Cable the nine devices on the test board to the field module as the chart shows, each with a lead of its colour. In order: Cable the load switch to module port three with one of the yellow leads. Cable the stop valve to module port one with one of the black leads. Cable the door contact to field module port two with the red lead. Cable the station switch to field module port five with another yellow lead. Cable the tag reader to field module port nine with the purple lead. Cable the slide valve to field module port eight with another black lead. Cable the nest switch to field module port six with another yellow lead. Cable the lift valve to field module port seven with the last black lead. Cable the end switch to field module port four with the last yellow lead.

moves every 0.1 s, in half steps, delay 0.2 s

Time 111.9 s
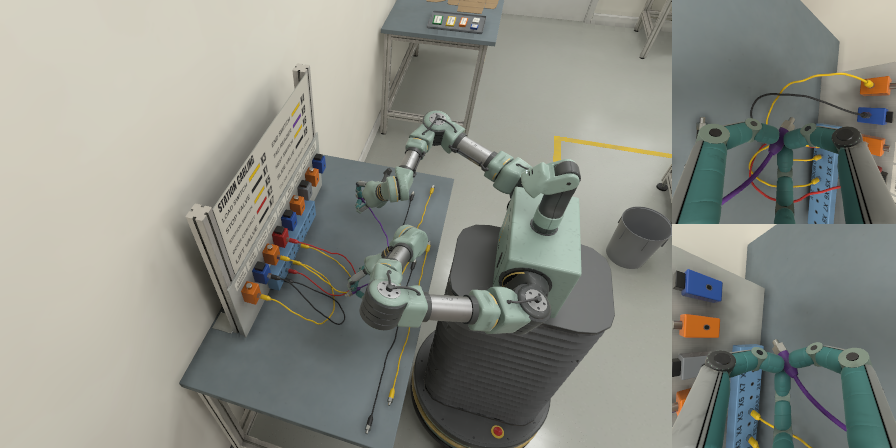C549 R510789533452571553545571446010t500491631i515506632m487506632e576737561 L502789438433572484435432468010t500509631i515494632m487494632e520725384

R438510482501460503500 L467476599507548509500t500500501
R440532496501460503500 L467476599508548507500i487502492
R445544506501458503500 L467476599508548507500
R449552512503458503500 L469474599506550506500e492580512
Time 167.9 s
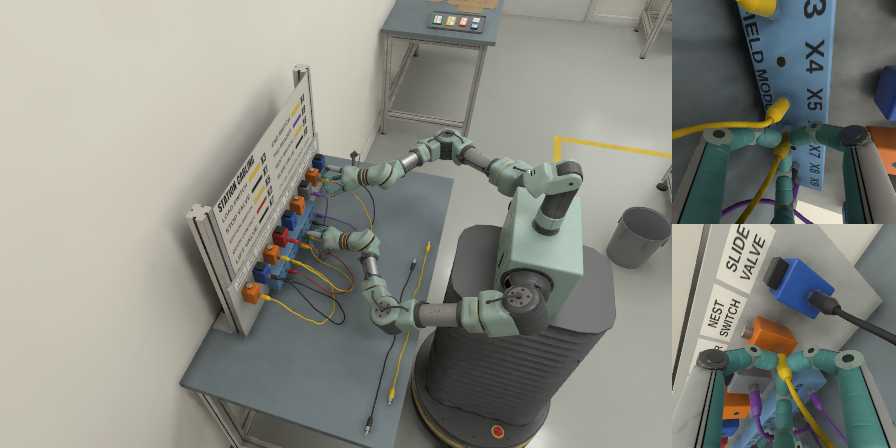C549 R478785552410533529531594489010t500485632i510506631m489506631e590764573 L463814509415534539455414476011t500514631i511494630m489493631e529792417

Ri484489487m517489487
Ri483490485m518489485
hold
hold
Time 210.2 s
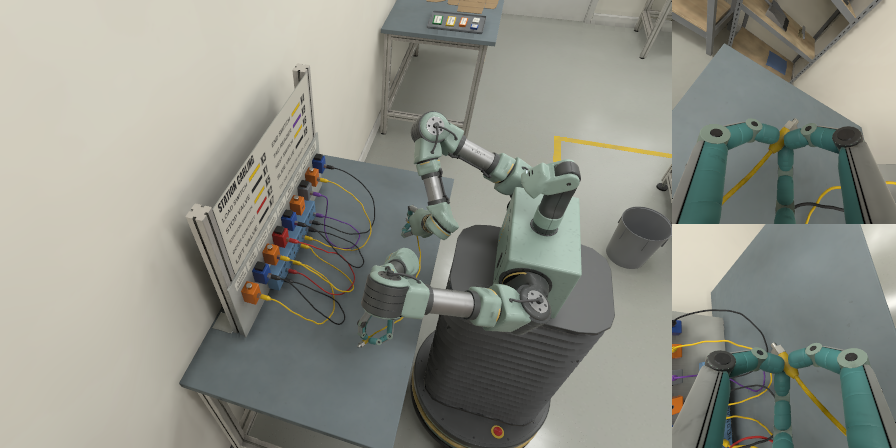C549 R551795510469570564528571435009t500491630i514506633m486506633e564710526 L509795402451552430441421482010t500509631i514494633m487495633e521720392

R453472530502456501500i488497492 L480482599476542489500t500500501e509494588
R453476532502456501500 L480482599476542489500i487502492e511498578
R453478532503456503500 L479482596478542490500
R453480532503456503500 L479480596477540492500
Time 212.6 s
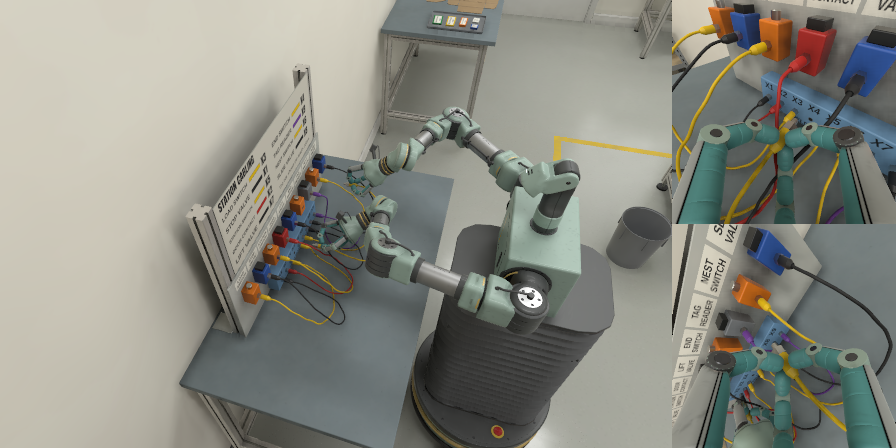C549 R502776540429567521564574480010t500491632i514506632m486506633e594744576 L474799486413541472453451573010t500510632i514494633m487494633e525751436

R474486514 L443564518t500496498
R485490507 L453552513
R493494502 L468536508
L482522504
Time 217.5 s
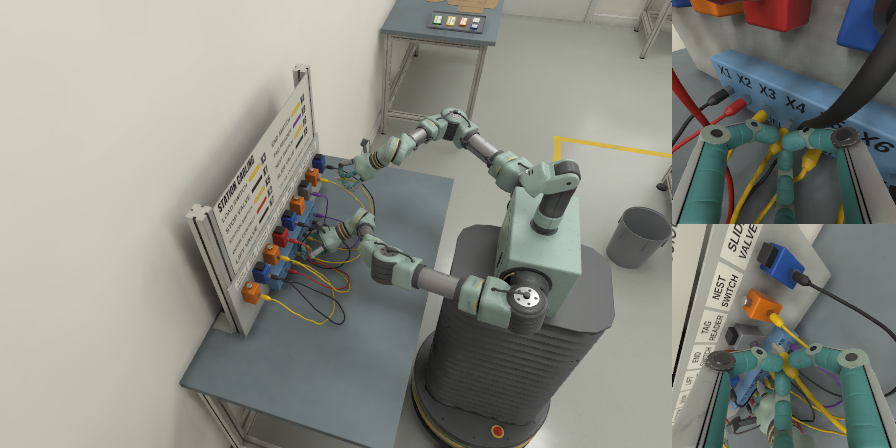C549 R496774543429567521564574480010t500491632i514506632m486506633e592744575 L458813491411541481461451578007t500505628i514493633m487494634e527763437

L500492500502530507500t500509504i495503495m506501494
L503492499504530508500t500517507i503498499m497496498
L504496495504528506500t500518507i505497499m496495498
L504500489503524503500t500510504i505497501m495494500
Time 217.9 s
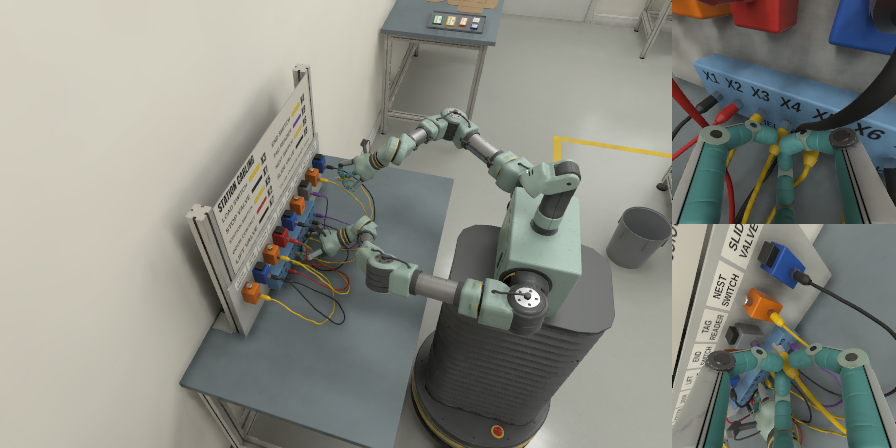C549 R496774543429567521564574481010t500491632i514506632m486506633e592744575 L458813491408539494473450582007t500504626i513492633m486495634e524761431

L503504484501516503500t500503501i504498501m496495500
L500506483501510503500i503499501
L499508485501506503500t500494499i498502500m502501500
L498506489500504500500t500494500i496502500m503502501
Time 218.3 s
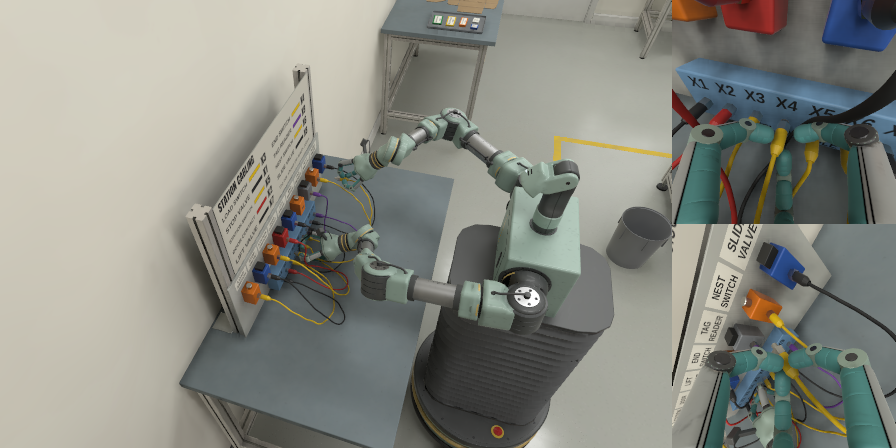C549 R496774543429567521564574480010t500491632i514506632m486506633e592744575 L458813491407537508486448584026t500520633i518489633m482489632e521760423

L498504493i495502500m503502501
L497502497t500496500i495502500m504502500
Lt500501500i495502500m504503500
L497502497i495503500m500501500
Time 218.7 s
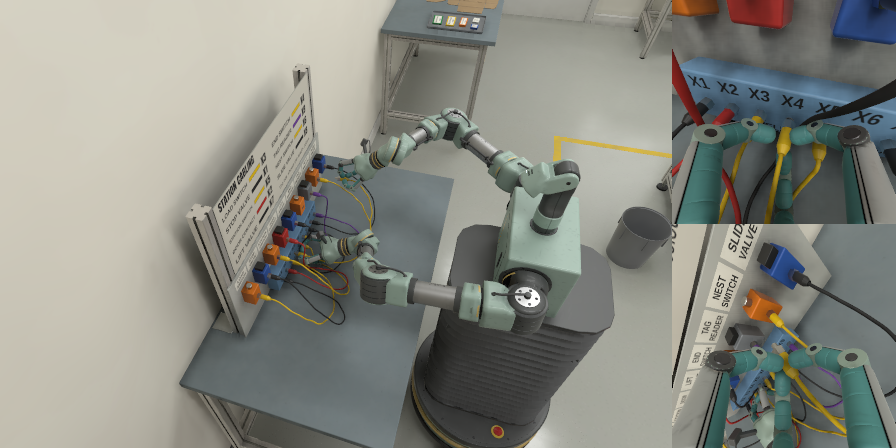C549 R496774543429567521564574480010t500491632i514506632m486506633e592744575 L458814490407536510488448585018t500515633i516491633m484491633e520760421

L497502497i495503500m499500500
Lt500497498i496502497m505502497
Lt500490494i489506490m513507491
L499502497t500485490i483510484m520511484
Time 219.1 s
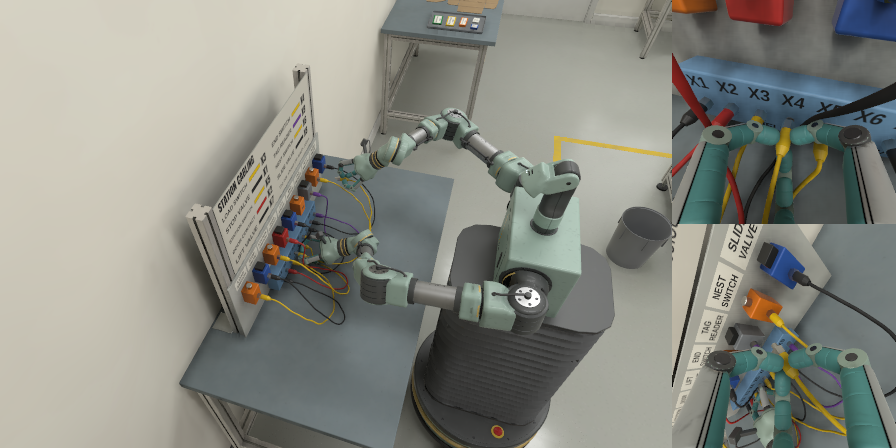C549 R496774543429567521564574480010t500491632i514506632m486506633e592744575 L458815490407537510488448585015t500516633i512493633m485492633e520760421

L497502497t500483489i482511483m520511483
L495502496
L492504497
L488504498i481511484m519511484
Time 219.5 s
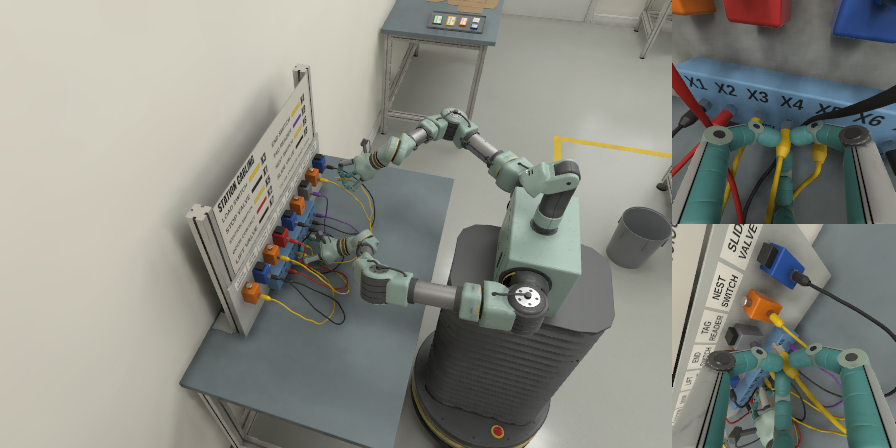C549 R496774543429567521564574480010t500491632i514506632m486506633e592744575 L457814490407536510489448585012t500515632i511494632m488493632e520760422

L484504498
L479504499
L477506500
L481506500
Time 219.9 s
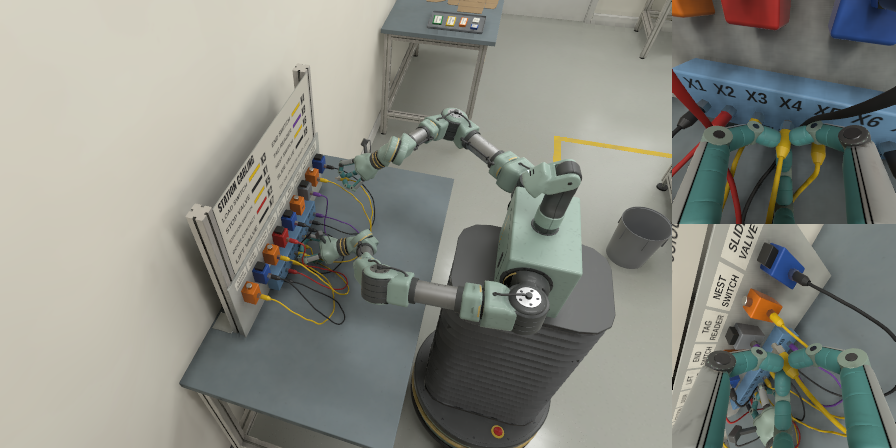C549 R497774543429567521564574481010t500491632i514506632m486506633e592744575 L457814491407536510489448585011t500515632i511494631m488493631e521760422

L484506498
hold
hold
hold
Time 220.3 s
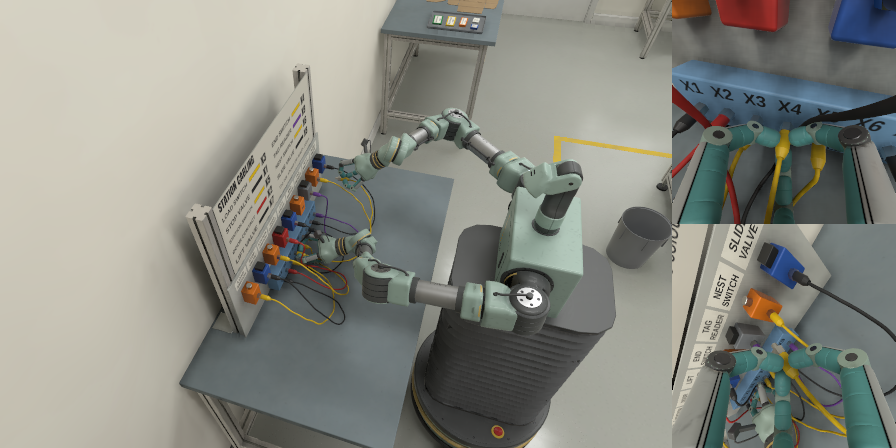C549 R497774543429567521564574481010t500491632i514506632m486506633e592744575 L456814491407536510489448585011t500514631i511493631m489493631e521760423

L493504495
L498504493
L503504492
L505504493i481511484m518511485e501496504
L505504493t500489493i486508489m513508490
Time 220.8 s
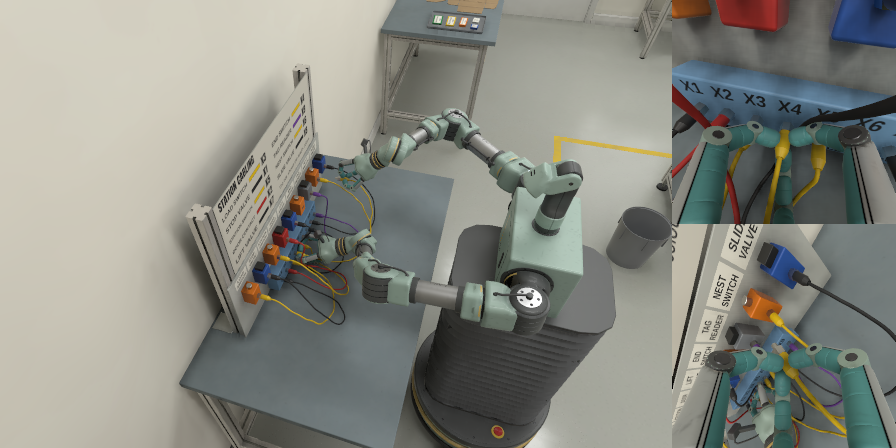C549 R496774543429567521564574480010t500491632i514506632m486506633e592744575 L456814491407536510489448585011t500514631i511493631m489493631e521760423

Lt500497498i497502497m503502498
Lt500504500i504498500m496498501
Lt500504500i506496501m495497501
Lt500504500i506496501m495497501
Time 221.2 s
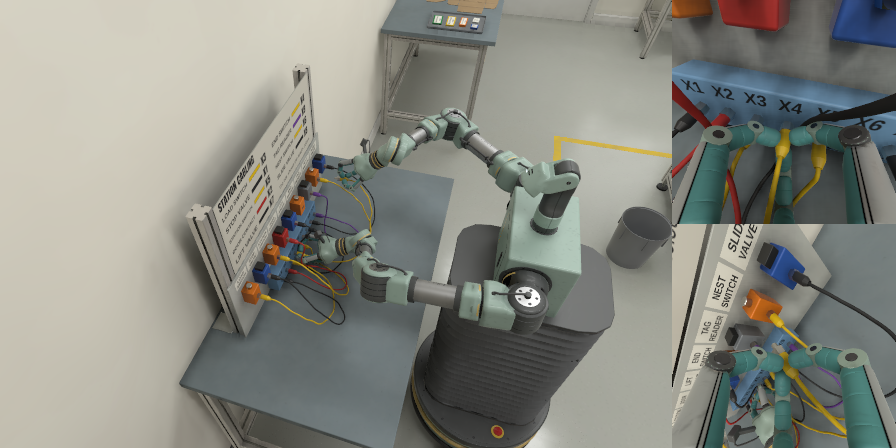C549 R496774543429567521564574480010t500491632i514506632m486506633e592744575 L456814491407536510489448585012t500515632i512494632m488493632e520759422

L503500497500500500500t500503501i504496501m495497501
Li503498501m496497501
hold
L506500496i501499501
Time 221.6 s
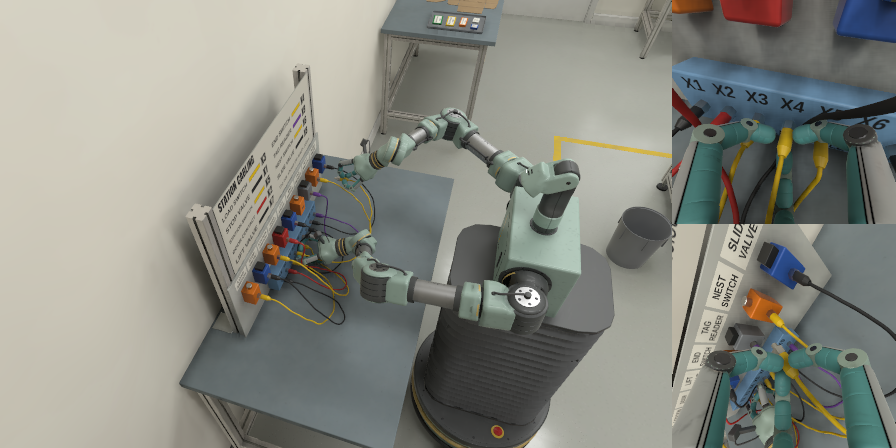C549 R496774543429567521564574481010t500491632i514506632m486506633e592744575 L456815490407536510488448585022t500519632i517490632m484492632e520759422

L510500495500498500500i500499500m497497501
L526492492500490494500i499500500
L546480489500482487500t500499500
L572458483507474479500i498501500m498498501
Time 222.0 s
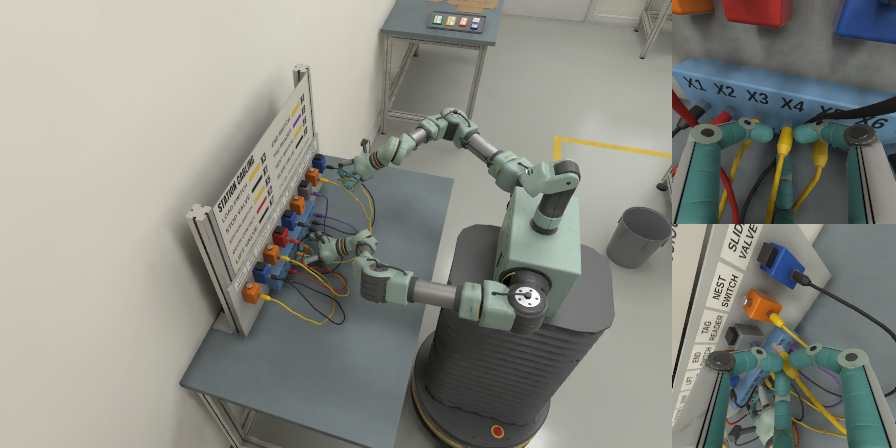C549 R496774543429567521564574480010t500491632i514506632m486506633e592744575 L457814490407536509488448585025t500520633i519489633m483491632e520759422

L588432478516468478500m500499501
L595414472525466477500t500499500m502501500
R503496492e496504499 L594402468533466480500m503502499e495434485
R498496476e481504489 L590400462536468481500e495424477
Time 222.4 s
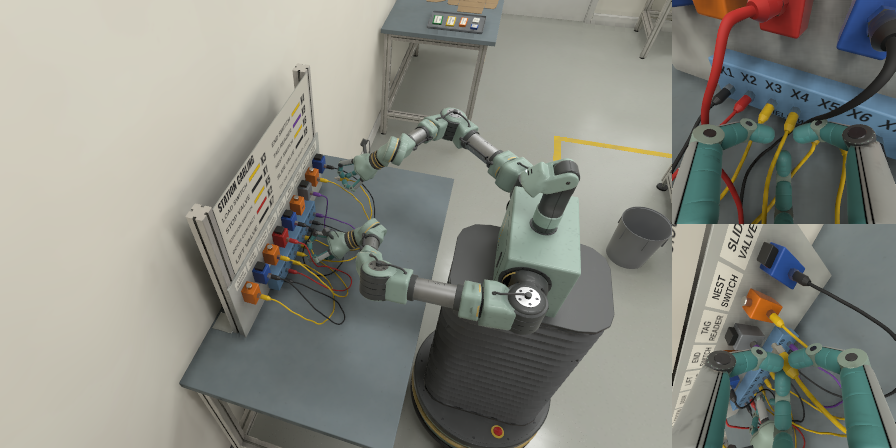C549 R496774543429567521564574480010t500491632i514506632m486506633e592744575 L467809487411546499471446579025t500520633i517490633m481488634e520756422

R492496451501500503500e466500477 L586398454538468484500e498410476
R483498416 L577404438538468482500
R478498388502500505500 L567412420538468482500
R471500371 L547424398538468482500
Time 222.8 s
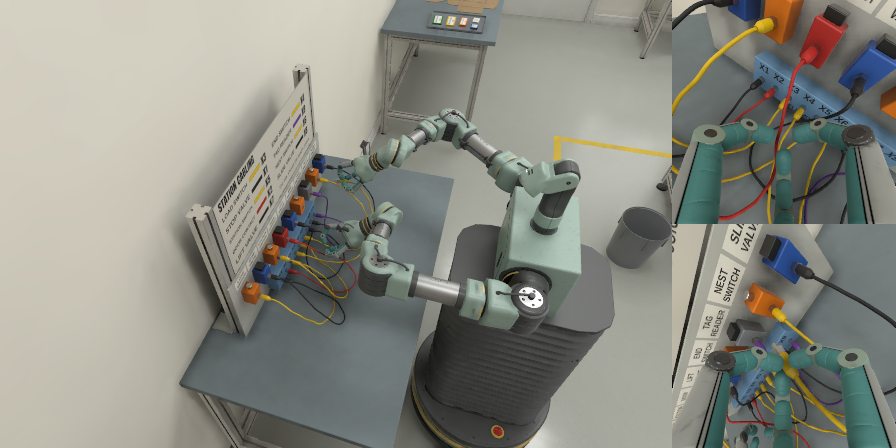C549 R496774539429567521564575480010t500491632i514506632m486506633e590744574 L482794481417555494453436561022t500519633i516490633m483490633e519745419

R464502368502500505500 L529438381538468482500
R443514391 L512452371538468482500
R421526423502500505500 L501462367538468482500
R408536465501500504500 L494470375538468482500
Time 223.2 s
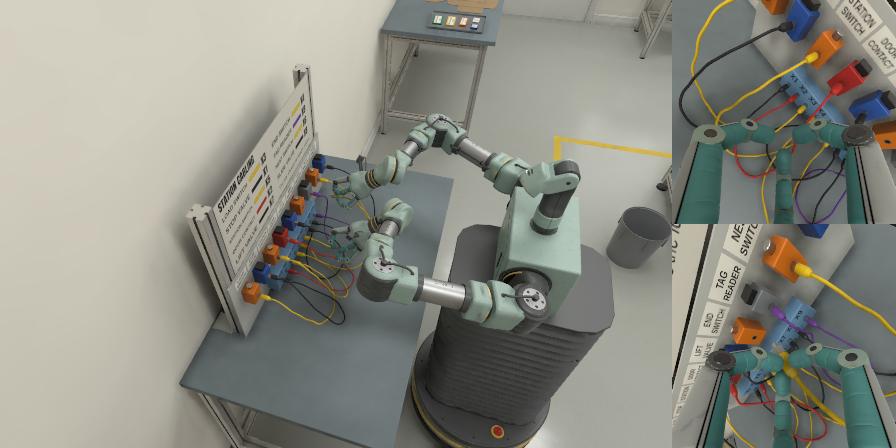C549 R491775520427565522562576481010t500491632i513506632m486506633e578742564 L489783466424565493438431537022t500519633i516490633m483490633e519730406

R412538496500500506500 L491474388536470481500
R431532514i487498492 L491480416533472484500
R453522517501498504500 L495486443526478486500
R476512513 L498492470516486491500
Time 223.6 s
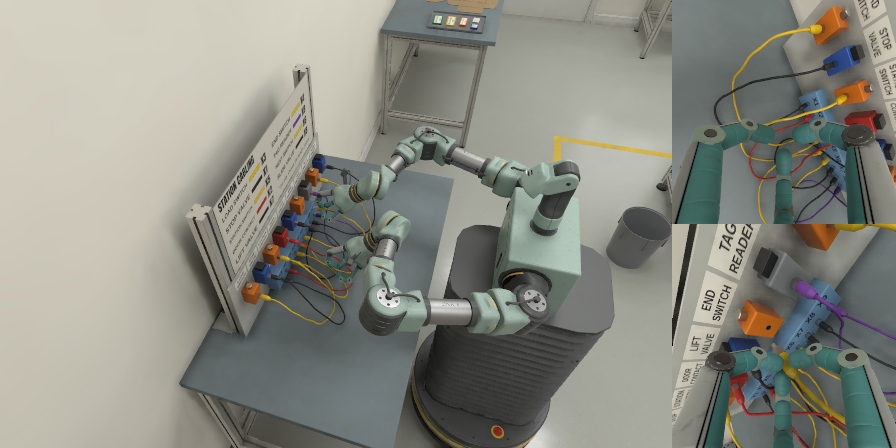C549 R475781514426563523560578481010t500491632i513506632m486506633e567747552 L488778445433574496426433508022t500519633i516490633m483490633e521727378

L500494487508492496500
R499500504501500503500 L501496496
hold
L502498501500500500500
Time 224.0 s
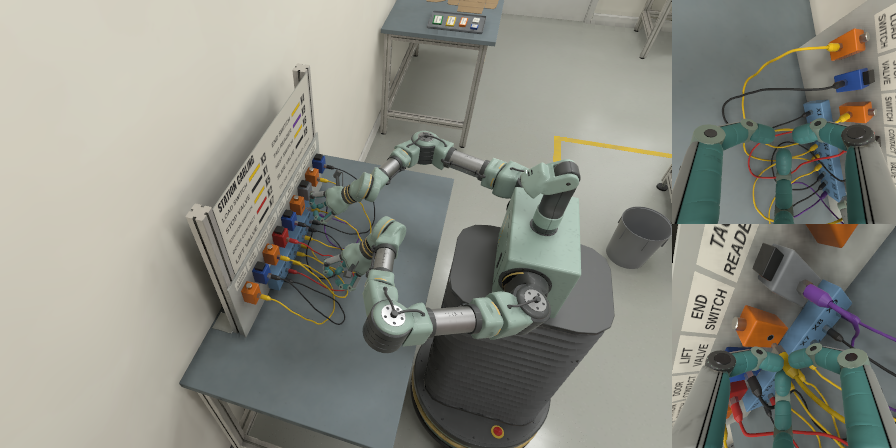C549 R471783515425562522560578482010t500491632i513506632m486506633e566749551 L488778441436577498423436498022t500519633i516490633m483490633e522727372

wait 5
R504496501 L504496501
L503496503
hold
R504496501
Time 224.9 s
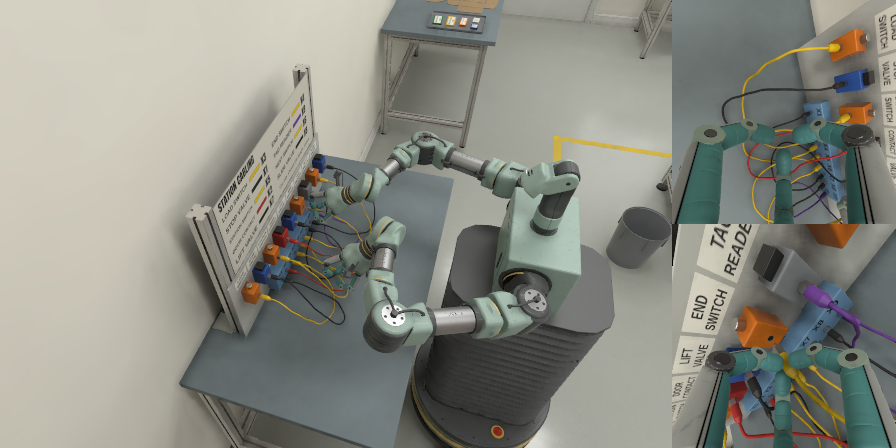C549 R471783515424561523559579483010t500491632i513506632m486506633e566750551 L488778441436577498423436498022t500519633i516490633m483490633e522727372

hold
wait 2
R497498503
R494498506
R492500506
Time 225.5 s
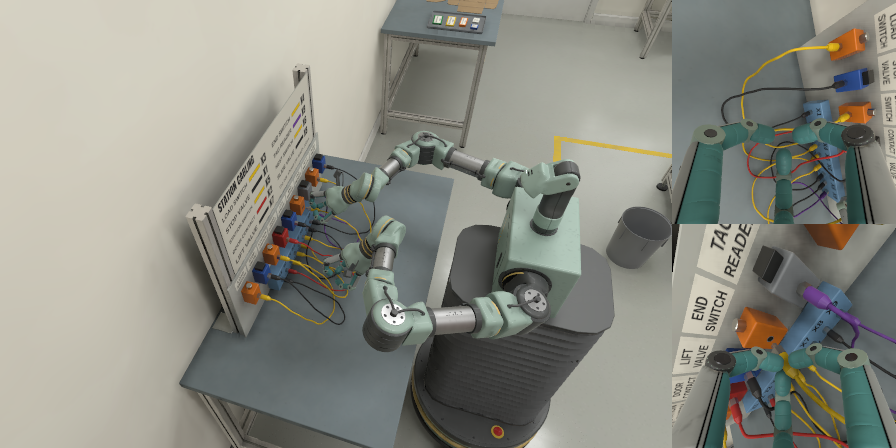C549 R471783515424561523559579482010t500491632i513506632m486506633e567750552 L488778441436577498423436498022t500519633i516490633m483490633e522727373

R492498506
R495498502
R497498503
R497498501
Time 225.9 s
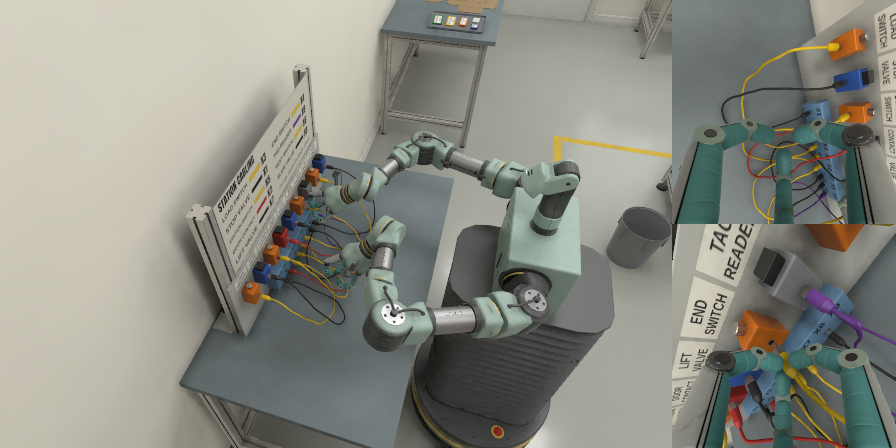C549 R470783516424561523559579482010t500491632i513506632m486506633e566750551 L488778441436577498423436498022t500519633i516490633m483490633e522727373

R496498501
R494496500
R493496502
R493498502
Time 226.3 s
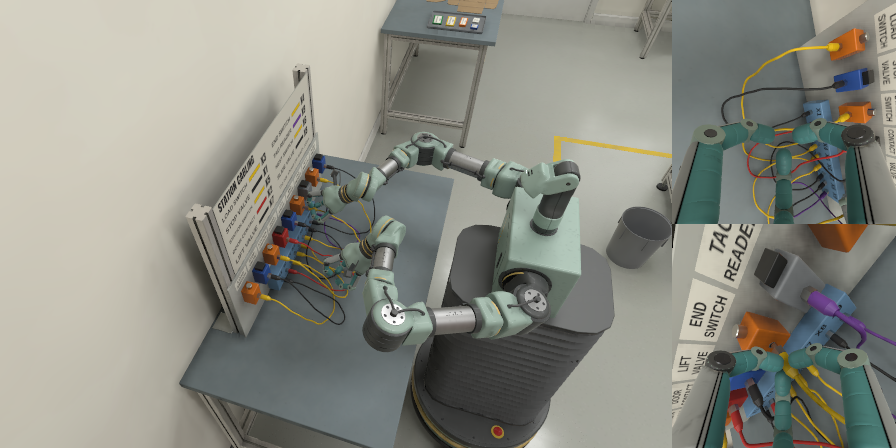C549 R469783517424561523559579482010t500491632i513506632m486506633e566750551 L488778441436577498423436498022t500519633i516490633m483490633e522727373

R492498504
hold
hold
hold
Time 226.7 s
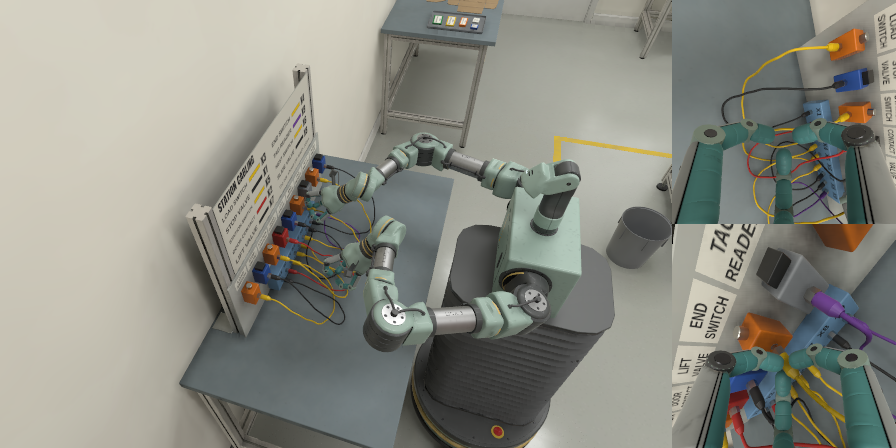C549 R468784517425562522559579482010t500491632i513507633m486507633e565750550 L488778441436577498423436498022t500519633i516490633m483490633e522727373

hold
R497496501503502510500t500504498i482494486m519494486
R497494501506502519500t500509494i477491480m524491480
R497494501507502528500m524490479
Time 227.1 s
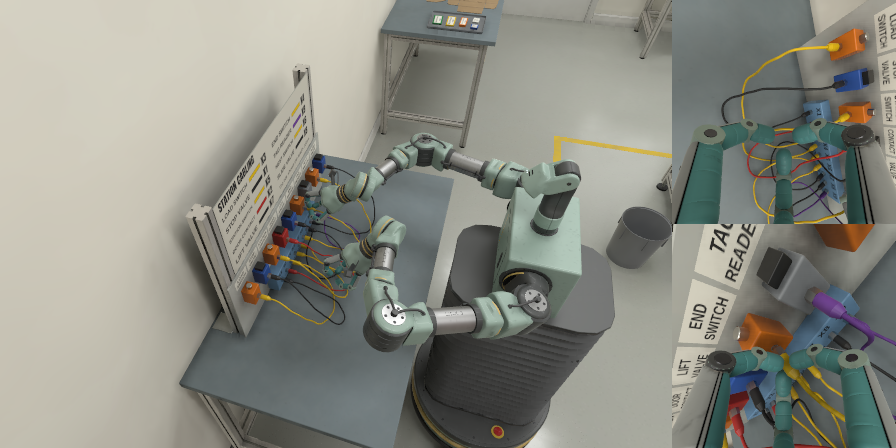C549 R467784517425562522559579482011t500491632i513508633m486507632e565750550 L488778441436577498423436498022t500519633i516490633m483490633e522727373

R499492504508502531500t500506496i482492486m519492485
R501494503509504529500t500501500i493497496m507497496
R504494501510504527500t500497502i501500500m499500500
R506496502508504526500t500495502i502501500m498501500
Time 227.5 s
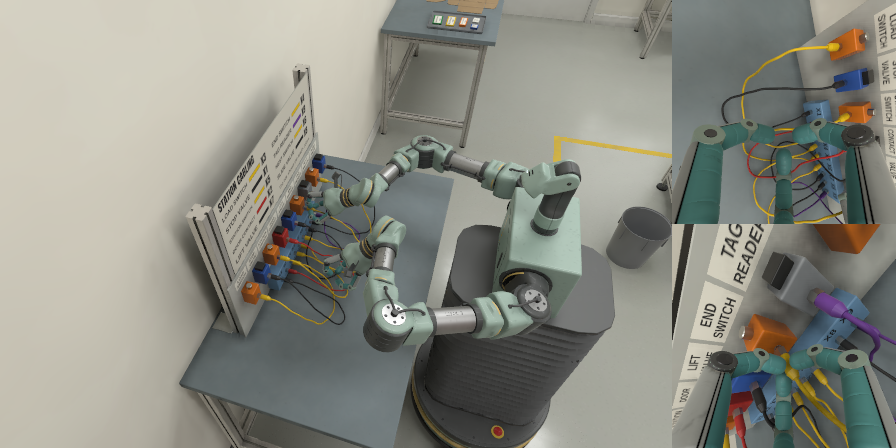C549 R467783517417549526546587485009t500493630i513508632m486507633e567755551 L488778441436577498423436498022t500519633i516490633m483490633e522727373

R508500501507502524500t500494501i503502500m497502500
R508508501504502518500t500494500i504502500m496502500
R504514499t500491500i505503500m495503500
R502516501i502501500
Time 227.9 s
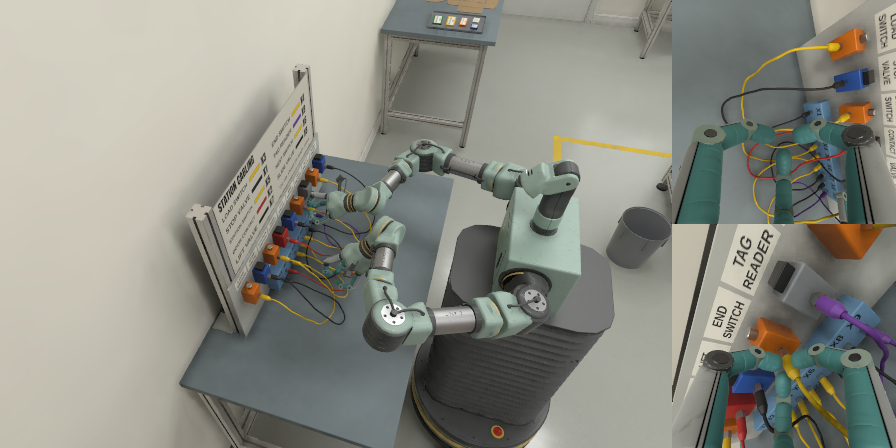C549 R468783517412537529535593488017t500487632i516509633m483509633e568760552 L488778441436577498423436498022t500519633i516490633m483490633e522727373

R498516499t500504501i496497500m505498500
R497512501t500505501i496497500m505498500
R497504501i496497500
Rt500498500i495498500m505498500
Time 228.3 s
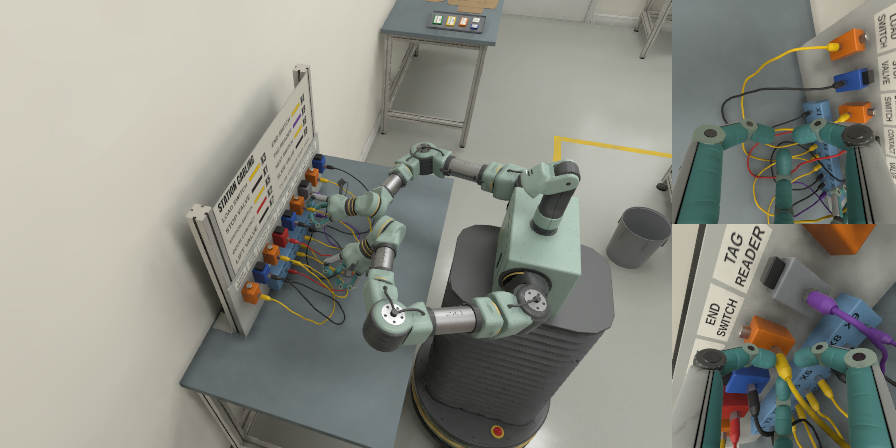C549 R467786517411535530533594488021t500484633i516509633m482510633e568762552 L488778441436577498423436498022t500519633i516490633m483490633e522727373

R497504501i495498500m505498500
Ri495498500m502499500
R499500502t500503498i497498497m503498497
Rt500510494i490494491m510494491
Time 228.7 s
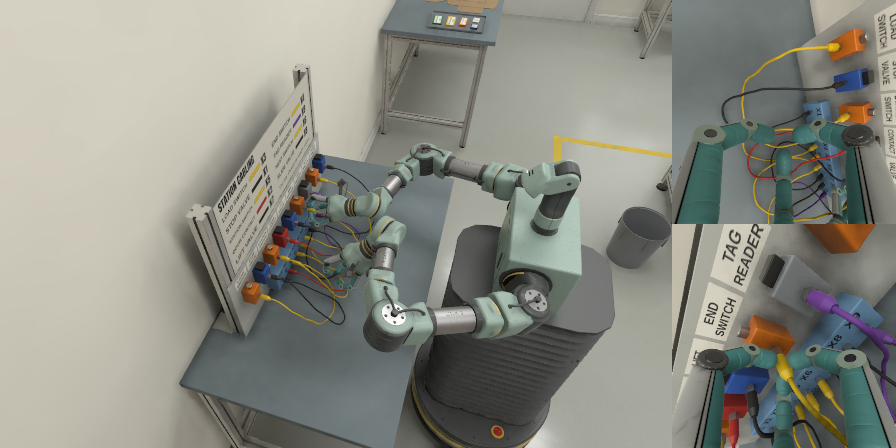C549 R467786517411534529532594488015t500483633i512507633m487507633e568762552 L488778441436577498423436498022t500519633i516490633m483490633e522727373

Rt500516490i484490485m517490485
R501500503t500517489i482489484m519489484
Rm517490486
R499504502
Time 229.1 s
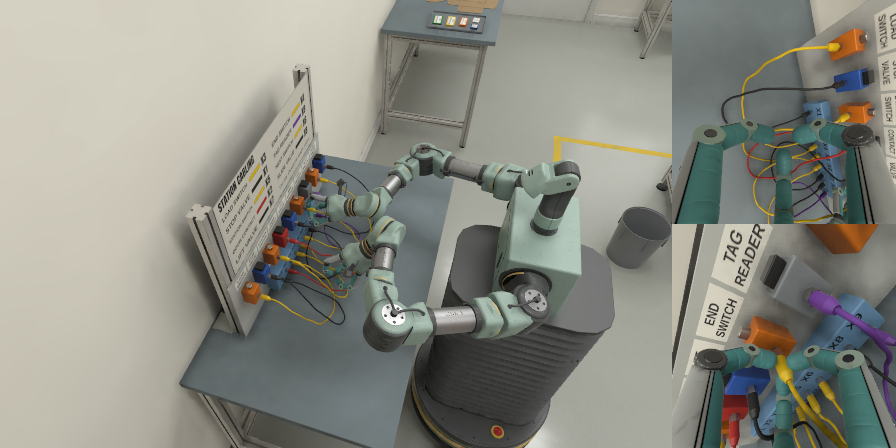C549 R467785517411534529532594488011t500483632i510506631m489506631e567762551 L488778441436577498423436498022t500519633i516490633m483490633e522727373

R494506504t500517488i483491486
R490506505 L502498501
R487506508
R482506509
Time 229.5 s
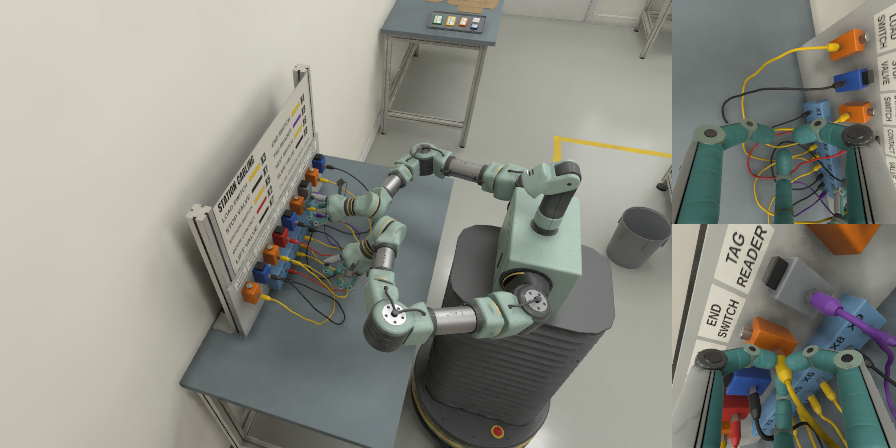C549 R466785517410534529531594488011t500484632i510505631m489506631e567762551 L488778441436577498423436498022t500519633i516490633m483490633e522727373

R480506510
Ri484490487m516490488
hold
Rt500515491i483490486m518490486
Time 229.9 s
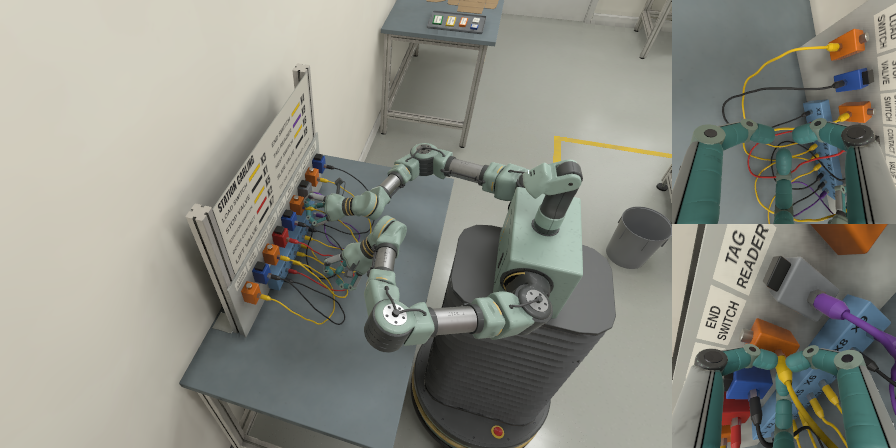C549 R465785518411534529532594488011t500484631i510506630m489506630e567762551 L488778441436577498423436498022t500519633i516490633m483490633e522727373

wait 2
R496506505 Lt500509500i507496500m493496500
R501506503 Lt500515502i515492504m485492504
R506506502 Lt500518509i518490512m483490512
R506506500t500512493i487492490m514492490 Lt500525514i523487513m478487513
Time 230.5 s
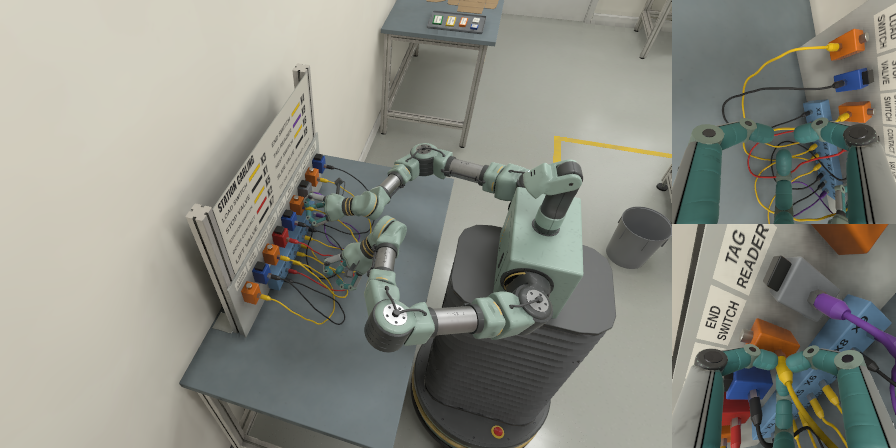C549 R465785518410534529532594489011t500484631i510506630m489506630e567762551 L488778441436577498423436498029t500523633i519488633m481489633e522727373

R506504500t500504497i495497497m505497497 Lt500520511i517490509m482490509
Rt500500499i500501500m500501500
Rt500499499i501502500m499502500
Rt500498499i502502500m498502500
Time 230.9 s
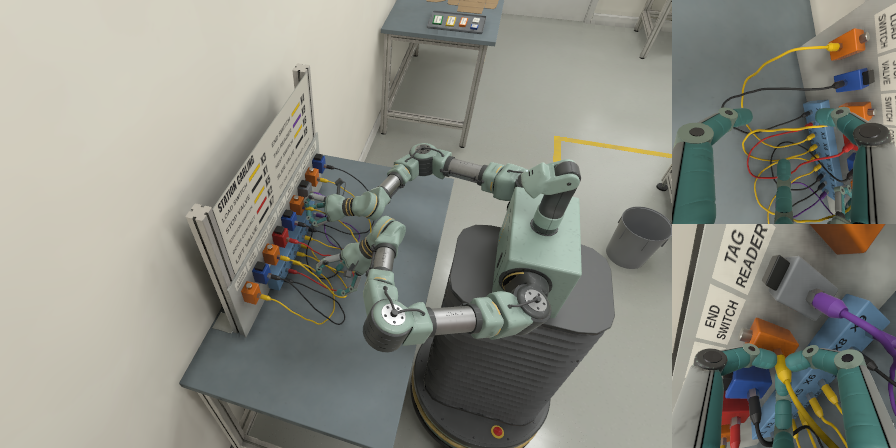C549 R465785518411534530532594488012t500482632i510505631m488505631e567762551 L488778441436577498423436498084t500550647i543475647m457475646e522727373

Lt500501499
hold
hold
hold
R507496498
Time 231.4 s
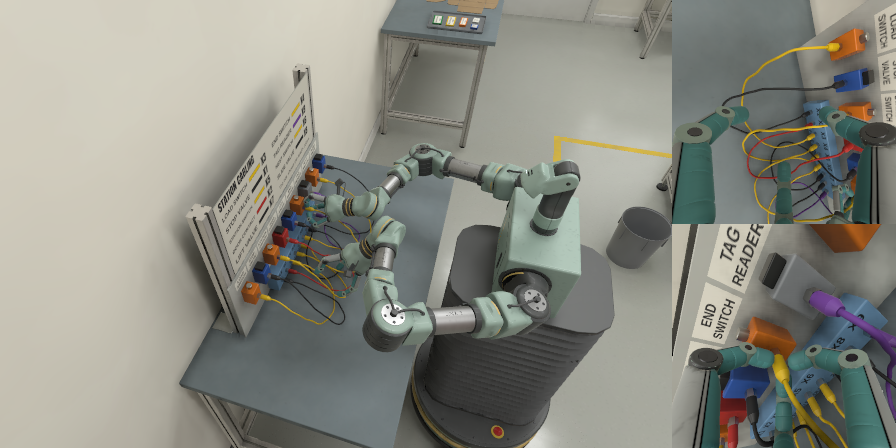C549 R466786518411535529533594488017t500480631i512507631m486508631e567762551 L488778441436577498423436498089t500553647i545474647m454474647e522727373

R512494496501500498500
R527488490498500493500
R546478484496500486500
R576466476493500478500t500501500i502502500m499501500
R604458469492500474500t500501501i503502501m498501501e512452521
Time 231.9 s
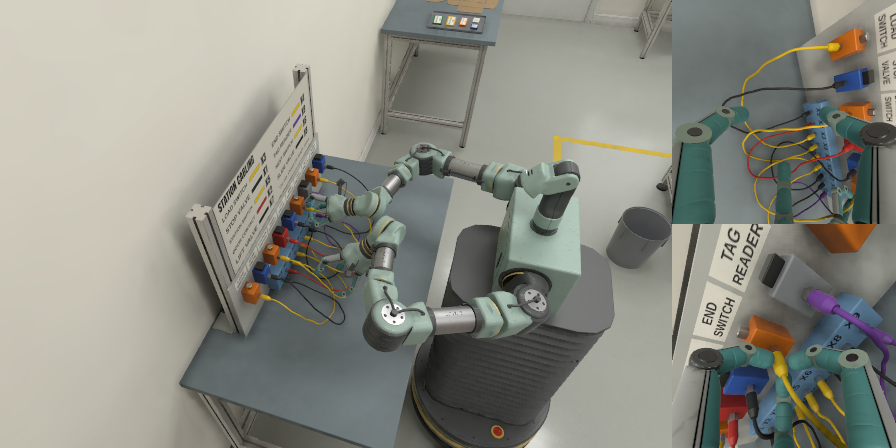C549 R468785517412536529534593488017t500480631i512507631m486508631e567762551 L488778441436577498423436498089t500553647i545474647m454474647e522727373

R624454468491500471500i503502501 Le497512503
R633452473489500471500m498501501
R634452482490500469500i502501501
R634450492490500469500t500496501i505503501m496503501
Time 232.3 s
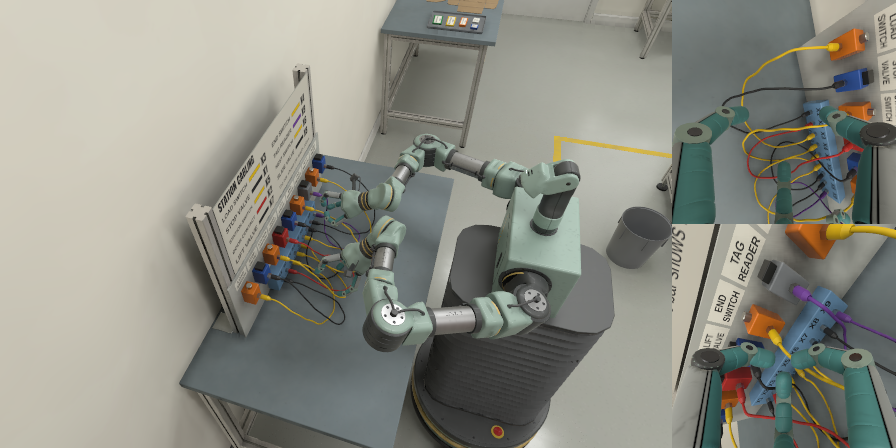C549 R483780512417549527546587484020t500481632i515509632m485508632e569755555 L488778441436577498423436498089t500553647i545474647m454474647e522727373

R635450501490500469500t500488501i512507501m489507501
R635454510490500469500t500484505i518510509m482511509
R627458513491500467500t500478512i518510512m481511512
R614462513491500467500t500478512i520511512m479512512
